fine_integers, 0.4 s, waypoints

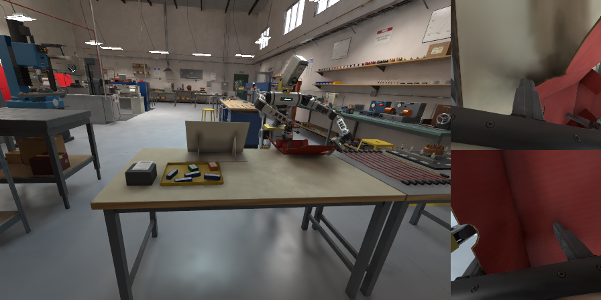R 355 -48 14, 3 0 -100, 100 5 3, 83. L 555 213 27, 22 -69 -69, -14 -73 67, 0. Base. Camera 1845 -715 485, -94 9 -32, 8 100 5
35480,-4812,1352,21580,22582,363,8285,55510,21342,2718,23606,-646,3366,0,0,0,0

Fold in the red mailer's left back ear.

35374,-4931,636,21688,22735,39,8342,51858,18232,5332,24723,-985,4840,0,-5,-5,-2
